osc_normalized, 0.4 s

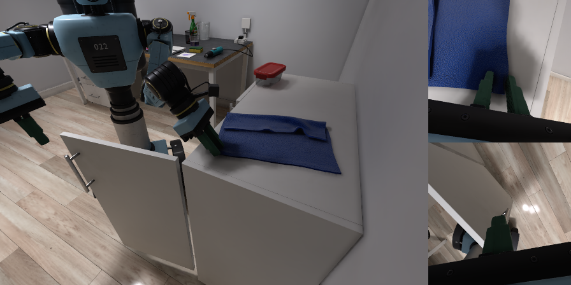R 517 -126 856, 6 19 -98, 43 -89 -15, 0. L 636 296 817, 32 49 -81, 80 -60 -5, 21. Camera 1031 168 1155, -76 23 -61, 29 96 -1

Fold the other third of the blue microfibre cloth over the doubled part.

[0.000, 0.000, 0.000, 0.000, 0.000, 0.000, 1.00, -0.066, 0.045, 0.007, 0.002, 0.000, -0.005, 0.83]
